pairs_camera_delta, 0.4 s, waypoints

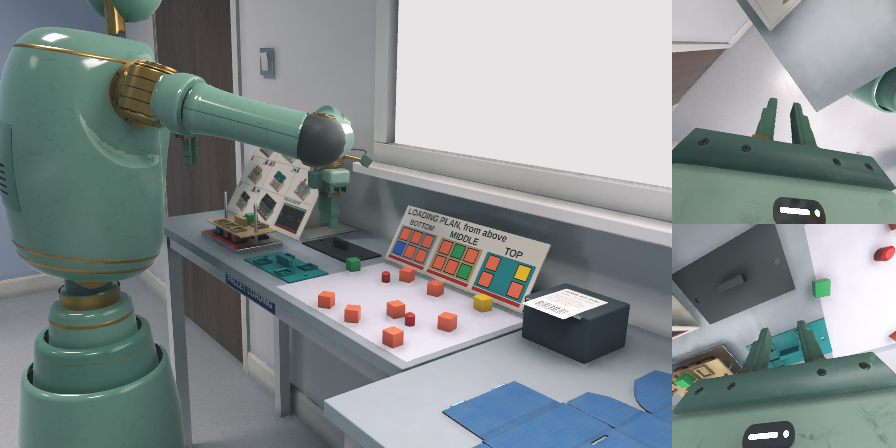R -17 -8 1399, -1 97 25, 44 23 -87, 37. L -431 -187 1858, 1 97 25, -27 25 -93, 20. Base. Camera 441, 0 -97 -25

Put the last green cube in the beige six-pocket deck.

R: position x=+50 y=+38 z=-39 rotation rx=+0.1 ry=+2.2 rz=+0.2 | L: position x=+0 y=+0 z=+0 | base forward=+0 left=+0 turn_left=+0.0
